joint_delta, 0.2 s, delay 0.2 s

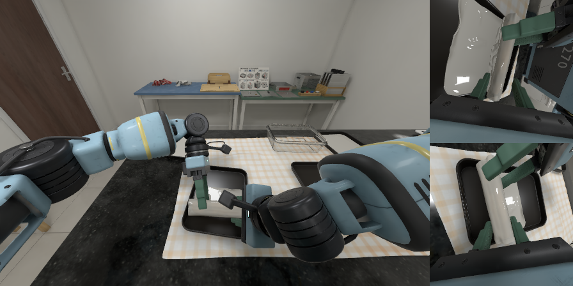R joints 142 32 -116 140 -128 61 32, 421 -57 37, 52 31 -79, 85 -9 52, 39. L joints 118 15 -92 74 132 -101 -28, 440 30 50, -67 -15 -73, -74 7 67, 48. Torso joints 385. Base. Head 0 35. Camera 210 0 405, 82 0 -57, 0 -100 0

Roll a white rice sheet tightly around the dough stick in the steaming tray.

R501501501501501500500498 L541550513630401590528500 B500500500
